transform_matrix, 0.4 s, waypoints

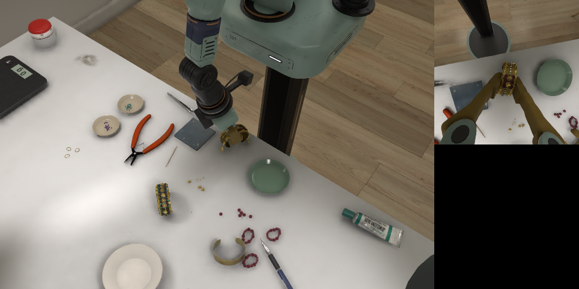R 259 64 809, -30 15 -94, 43 90 0, 15. Camera 735 391 1525, -48 -37 -80, -62 79 1
matrix: -0.850 0.432 -0.302 0.259 0.406 0.902 0.147 0.064 0.335 0.002 -0.942 0.809; gripper: 0.015

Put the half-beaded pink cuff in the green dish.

matrix: -0.770 0.573 -0.278 0.272 0.539 0.819 0.196 0.120 0.341 0.001 -0.940 0.843; gripper: 0.000
